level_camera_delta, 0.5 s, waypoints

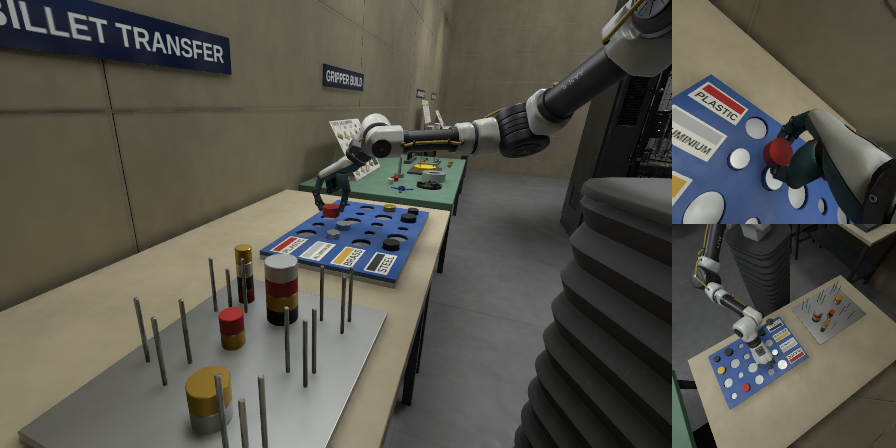R -4 260 859, 0 100 -1, -93 0 37, 37, tips 14 21 124, 24 74 125, 6 73 125, -10 43 56, -22 42 51. Base. Camera 339, 1 34 94, 100 -3 0

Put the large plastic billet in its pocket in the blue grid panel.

R490524607500511500485t502524494i498487497m500489497r500500500l501499501 B500500500
